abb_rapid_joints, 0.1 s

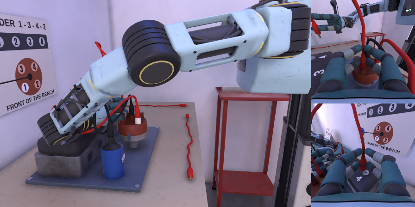R joints 82 45 -104 95 -107 -20 -82, 605 -18 235, 57 82 0, 82 -57 0, 3, tips 18 -8 132, 19 11 132, -19 14 131, -19 -13 131. L joints 87 32 -135 52 -156 -98 -38, 489 139 170, -35 -94 -1, -94 35 1, 3, tips 18 9 132, 19 -10 132, -19 -13 131, -19 13 131. Torso joints 712. Base. Camera 201 746 366, 26 -93 -28, -96 -26 -2
T_ROB_R: MoveAbsJ [81.6,44.8,-104.2,95.3,-106.7,-19.5,-82.3], vmax, fine, tool0;
T_ROB_R: g_MoveTo 3.1;
T_ROB_R: Set_thumb [18.4,-8.1,132.2];
T_ROB_R: Set_index [18.6,11.2,131.7];
T_ROB_R: Set_middle [-18.6,13.7,130.9];
T_ROB_R: Set_ring [-18.6,-13.3,130.6];
T_ROB_L: MoveAbsJ [86.6,32.4,-135.0,52.0,-155.6,-97.7,-37.6], vmax, fine, tool0;
T_ROB_L: g_MoveTo 2.5;
T_ROB_L: Set_thumb [18.2,9.0,131.8];
T_ROB_L: Set_index [18.6,-9.7,131.5];
T_ROB_L: Set_middle [-18.6,-13.0,130.7];
T_ROB_L: Set_ring [-18.6,13.0,130.7];
Set_torso [712.1];
Set_base [0.0,0.0,0.0];

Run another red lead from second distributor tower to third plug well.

T_ROB_R: MoveAbsJ [78.4,39.4,-100.4,91.7,-102.7,-17.3,-87.8], vmax, fine, tool0;
T_ROB_R: g_MoveTo 0.0;
T_ROB_R: Set_thumb [18.5,6.7,125.3];
T_ROB_R: Set_index [18.6,-8.3,123.1];
T_ROB_R: Set_middle [-18.6,-2.8,124.0];
T_ROB_R: Set_ring [-18.6,2.6,123.9];
T_ROB_L: MoveAbsJ [86.8,32.5,-135.0,52.4,-155.5,-97.5,-37.6], vmax, fine, tool0;
T_ROB_L: g_MoveTo 0.0;
T_ROB_L: Set_thumb [18.2,-2.0,124.3];
T_ROB_L: Set_index [18.6,8.2,121.0];
T_ROB_L: Set_middle [-18.6,5.0,121.7];
T_ROB_L: Set_ring [-18.6,-4.5,121.7];
Set_base [0.0,0.2,0.0];
